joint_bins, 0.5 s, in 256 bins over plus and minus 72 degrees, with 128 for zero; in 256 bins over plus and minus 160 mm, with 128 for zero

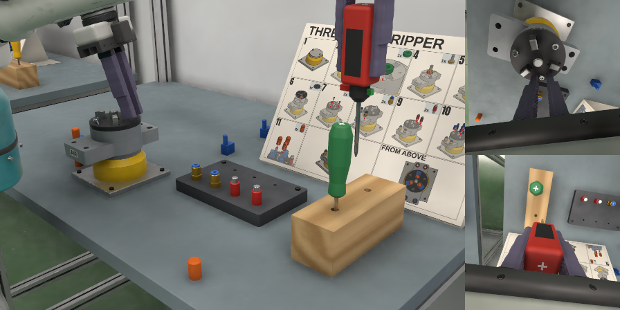R joints 104 37 -85 61 93 -108 10, 568 -314 257, 0 -1 -100, -25 97 -1, 42. L joints 87 35 -81 130 82 -88 47, 355 57 137, 17 -19 -97, 73 68 0, 16. Torso joints 383. Base. Camera 53 -853 414, 46 81 -37, 86 -50 -3

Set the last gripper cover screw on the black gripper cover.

128 128 128 127 128 128 128 63 134 128 131 127 136 127 130 31 126 128 128 128
